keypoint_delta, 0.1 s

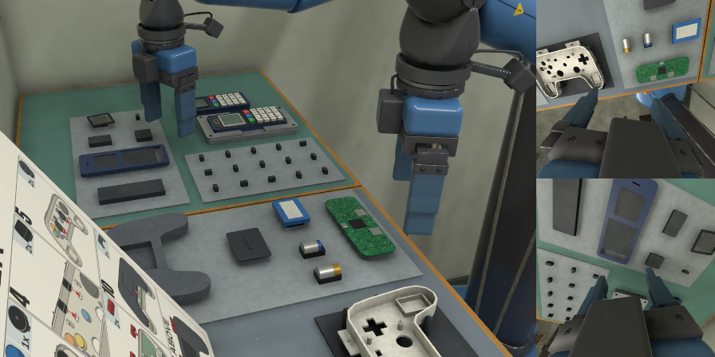R -150 399 841, 0 100 1, -75 0 66, 68. L 158 338 532, 0 100 0, 8 0 100, 94. Camera 448, 1 51 86, 100 -1 0

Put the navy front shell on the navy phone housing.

R485500488493500486505501510 L500500500
